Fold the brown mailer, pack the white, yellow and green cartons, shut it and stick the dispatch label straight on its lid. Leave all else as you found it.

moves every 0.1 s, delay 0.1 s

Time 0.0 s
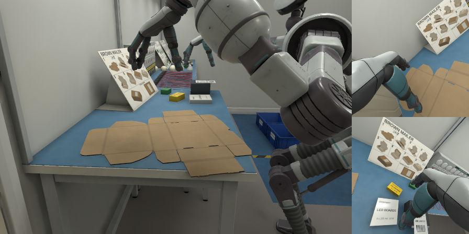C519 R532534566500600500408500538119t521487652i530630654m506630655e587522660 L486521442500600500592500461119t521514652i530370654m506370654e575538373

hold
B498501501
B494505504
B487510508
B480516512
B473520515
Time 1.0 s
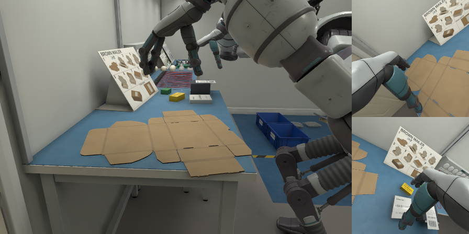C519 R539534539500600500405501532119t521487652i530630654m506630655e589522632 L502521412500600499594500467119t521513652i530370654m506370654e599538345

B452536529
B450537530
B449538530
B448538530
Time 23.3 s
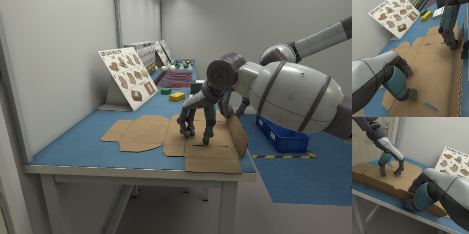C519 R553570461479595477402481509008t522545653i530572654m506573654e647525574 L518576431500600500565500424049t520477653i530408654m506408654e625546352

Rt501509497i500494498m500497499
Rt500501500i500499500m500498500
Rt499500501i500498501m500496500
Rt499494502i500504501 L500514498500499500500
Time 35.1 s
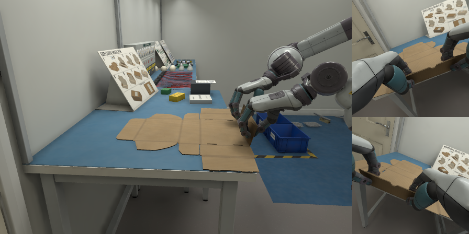C519 R567573465479595478402480508004t522550651i530577653m506573654e657526581 L563572428482595526598521493002t523449650i529426654m506427653e678575342

R515500498 L516503500
R506500499500500500500t501515494i500493497m501491496 L508503500t502486495i500513496m500505498
Rt500505498i500498499m500497499 Lt501495498i500504498m500501499
Rt500499500i500501500m500501500 Lt501500500i500499500m500499500
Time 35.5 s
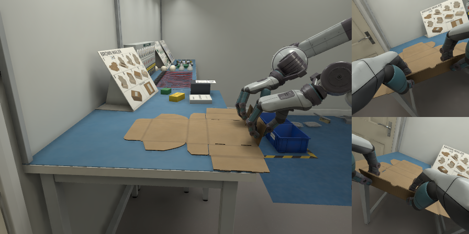C519 R571573465479595478402480507005t522549652i530577653m506573655e658526582 L568572427482595526598521493002t523449650i528426654m506427654e681575341

Lt500501500
Rm500501500 Lm500499500
Rt501500500i500501500 L500502500t500501500i500499500m500499500
Rt501498499i500504500m500503499 Lt500503500i500498500m500497500
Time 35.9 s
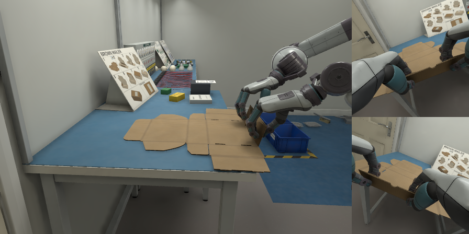C519 R571573465479595477402481507009t522547652i530578653m506575655e658526582 L568572427482595526598520493006t523451651i529423655m506425654e681575341

Lt500504500i500497500m500496500
Rt500498500i500502500m500502500 Lt500502500m500498500
Rt500499500 Li500499499
Rt500496501i500503501m500503501 Lt500502500i500498499m500499500
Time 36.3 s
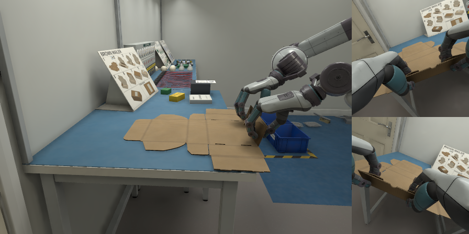C519 R571573465479595477402481507015t522545652i530582653m506578655e658526582 L568573427482595526598520493012t523454651i529420654m506422654e681575341

R500500504500500501500t500490501i500509501m500506500 L499500500500500501500t499510501i501494499m500495500
R499500508500500502500t499492501i500508501m500503499 L497500499500500502500t499509502i501497500m500497500
R499499510500501502500t499491501i500509501m500505500 L496500498500501503500t499510502i501494501m500495501
R499499511500501502500i500504501m500503500 L496499497500501503500t499507502
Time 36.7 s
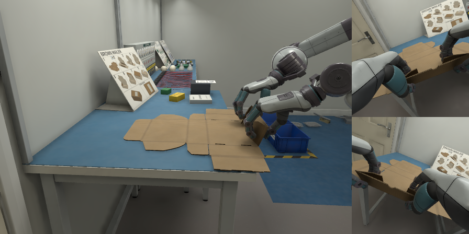C519 R571573467477595478403479508031t522535653i530592654m506583654e660526583 L567573427480595526597522493026t522463652i529415654m506418654e681575341

R498499512500501502500t500492500i500504500m500506500e507493508 L496499494t499509501i501492500m500494500
R497499515t500496500i500501500m500503500e507491510 L495499490500500501500t500504500i501500500m500498500
R496497519500500501500t500494500i500504500m500505500e509489512 L493498485t500505500i500499500m500496500
R497495522e511488514 L493495481i500501500m500498500
